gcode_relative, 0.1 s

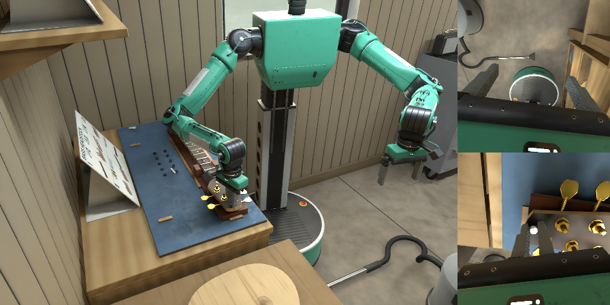R 564 -384 80, 0 0 -100, -86 -51 0, 14. L 702 130 197, 0 0 -100, 0 -100 0, 110. Base. Camera 1442 -556 833, -84 16 -52, 20 98 -2

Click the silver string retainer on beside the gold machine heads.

T1 G91 G1 X-0.3 Y0.1 Z-2.4 A0.0 B0.0 C0.0 S0.0
